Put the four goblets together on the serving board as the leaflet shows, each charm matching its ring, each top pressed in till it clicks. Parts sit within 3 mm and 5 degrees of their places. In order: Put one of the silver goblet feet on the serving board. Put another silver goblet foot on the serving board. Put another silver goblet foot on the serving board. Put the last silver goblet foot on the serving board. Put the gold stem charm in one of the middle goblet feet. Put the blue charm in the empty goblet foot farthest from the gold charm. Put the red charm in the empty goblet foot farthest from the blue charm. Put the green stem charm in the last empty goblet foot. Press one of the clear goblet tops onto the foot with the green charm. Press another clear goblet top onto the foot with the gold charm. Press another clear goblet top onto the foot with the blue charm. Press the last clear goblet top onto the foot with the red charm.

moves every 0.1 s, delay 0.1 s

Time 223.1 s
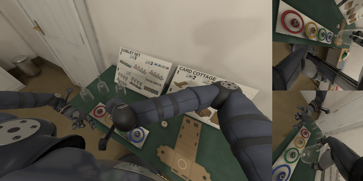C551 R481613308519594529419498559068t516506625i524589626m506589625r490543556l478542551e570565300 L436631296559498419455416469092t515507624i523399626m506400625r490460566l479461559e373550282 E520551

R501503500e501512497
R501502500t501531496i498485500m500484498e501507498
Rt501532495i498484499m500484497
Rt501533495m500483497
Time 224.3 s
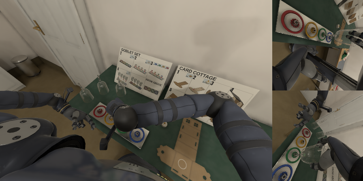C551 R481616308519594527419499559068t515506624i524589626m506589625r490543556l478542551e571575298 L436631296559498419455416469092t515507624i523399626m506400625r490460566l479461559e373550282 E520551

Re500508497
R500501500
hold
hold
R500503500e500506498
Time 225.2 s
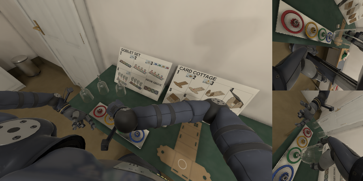C551 R481620308519594527419499559068t515506624i524589626m506589625r490543556l478542551e571582295 L436630296559498419455416469092t515507624i523399626m506400625r490460566l479461559e373550282 E520551

R500509499e500514493
Rt503528497i499487499e500514493
R501508500t504527498i499488500
Rt504524498i499490500m501487499e501508496
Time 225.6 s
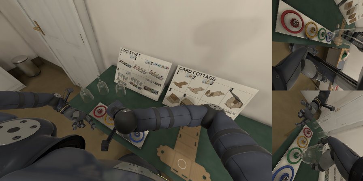C551 R481621308519594528419499559067t513506624i523587626m506589625r490543556l478542551e570588293 L436631296559498419455416469092t515507624i523399626m506400625r490460566l479461559e373550282 E520551

R502505500t505521499i499492500m501490499
Rt505519499i499493500
Rt504518499m500491499
Rt504519499m500490499
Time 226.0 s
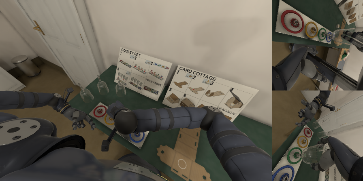C551 R481621308519594528419498559067t513506624i523587625m506589625r490543556l478542551e571589292 L436631296559498419455416469092t515507624i523399626m506400625r490460566l479461559e373550282 E520551

R501502500t504520499i499492500
R501500500
R501499500
R501498500
Rt502521499i499491500m500489499
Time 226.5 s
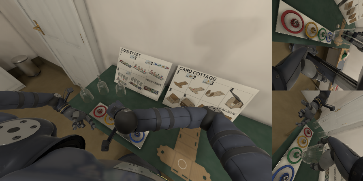C551 R481621308519594527419499559067t516507624i523588625m506589625r490543556l478542551e571589292 L436631296559498419455416469092t515507624i523399626m506400625r490460566l479461559e373550282 E520551

hold
R500499500t500522499i499490500
Rt500523498i499489500m501488499
Rt500525498i499488500m501487499
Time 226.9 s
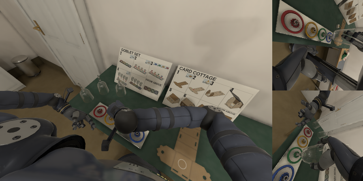C551 R481621308519594527419499559067t516507624i523588625m506589625r490543556l478542551e571589292 L436631296559498419455416469092t515507624i523399626m506400625r490460566l479461559e373550282 E520551

Rt501527497i499487500m500486498
Rm500485498
Rt501528497
hold
R500499499
Rt501528496i499486499
R500499500t501529496m500484497
hold
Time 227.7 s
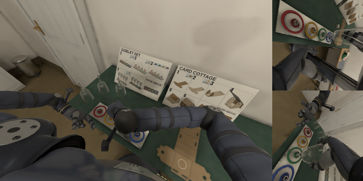C551 R481620308519594527419499559066t515507625i524588626m506589625r490543556l478542551e571589292 L436631296559498419455416469092t515507624i523399626m506400625r490460566l479461559e373550282 E520551

Rt500528497m500485498
Rt500527497i499488500
Rt500525497m500486498
R500502499i499489500
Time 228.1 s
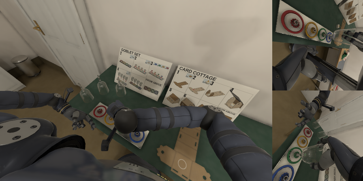C551 R481620308519594527419499559066t515507625i524588625m506589625r490543556l478542551e570589292 L436631296559498419455416469092t515507624i523399626m506400625r490460566l479461559e373550282 E520551

R500504499t500519499i499491500m500490499
Rt500506500i500497500m500496500
R501500500t500499500i500501500m500501500
R500499500t500498500i500502500m500502500
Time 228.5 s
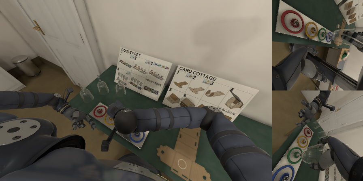C551 R481621308519594527419499559069t515506624i524589625m506590625r490543556l478542551e570589292 L436631296559498419455416469092t515507624i523399626m506400625r490460566l479461559e373550282 E520551

R500497500t500497500i500503500m500503500
R500493500t500497500i500504500m500504500
R500488499t500488500i500511500m500511500r500499502l500498504
R500480499t500486499m500512500r500498506l500499503
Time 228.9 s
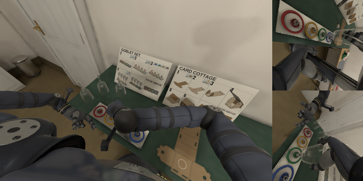C551 R481618308519594527419499559082t515499625i524596626m506596626r490543557l478541552e570588292 L436631296559498419455416469092t515507624i523399626m506400625r490460566l479461559e373550282 E520551

R500474499i499506500m500508500r500499504l501498505e497485508
R501475500i499504499l500500503e498478510
R501479500r500500502l500500503e500475511
R501488500l500500502e500483507
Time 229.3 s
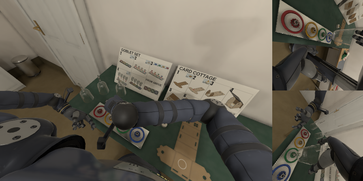C551 R481608308519594528419499559096t515489623i523603625m506604626r490541561l478540557e569579296 L436631296559498419455416469092t515507624i523399626m506400625r490460566l479461559e373550282 E520551

R500496500r500500502
Rr500500502l500500501
Rr500500502l500500501
R500499500r500500502
R500492500r500499502l501499501e501488504
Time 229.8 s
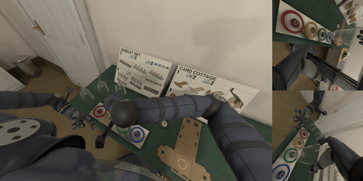C551 R481606308519594527419499559096t515489623i523604625m506604626r490541564l478540559e569578297 L436630296559498419455416469092t515507624i523399626m506400625r490460566l479461559e373550282 E520551

R501485500e502475507
R501483500e502470508
R500485500e501472506
R499491500e500483504
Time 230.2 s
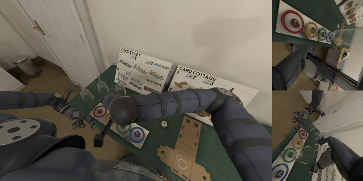C551 R481602308519594528419499559096t515489623i523604625m506604626r490540566l479539559e569569299 L436631296559498419455416469092t515507624i523399626m506400625r490460566l479461559e373550282 E520551

R500497500
hold
hold
hold
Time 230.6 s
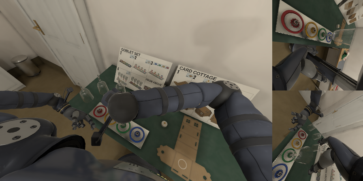C551 R481599308519594527419499559096t515489623i523604625m506604626r490540566l479539559e570564300 L436630296559498419455416469092t515507624i523399626m506400625r490460566l479461559e373550282 E520551

R500500500 B500500507
B500500519
B500500534
L498500499 B500500546
